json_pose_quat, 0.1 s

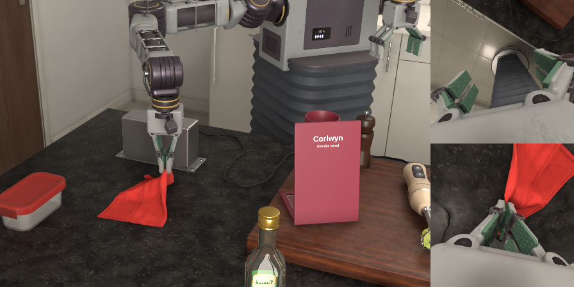R 476 -689 80, 0 0 -100, -42 -91 0, 2. L 430 -6 270, 0 0 -100, 0 -100 0, 112. Camera 1790 -1124 761, -84 36 -41, 39 92 2
{"right": {"position": [0.476, -0.689, 0.080], "rotation": [0.000, 0.976, -0.216, -0.002], "gripper": 0.002}, "left": {"position": [0.430, -0.006, 0.270], "rotation": [0.001, -1.000, 0.000, 0.001], "gripper": 0.112}}

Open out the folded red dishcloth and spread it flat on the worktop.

{"right": {"position": [0.483, -0.669, 0.069], "rotation": [0.000, 0.959, -0.284, -0.002], "gripper": 0.000}, "left": {"rotation": [0.001, -1.000, 0.000, 0.000]}}
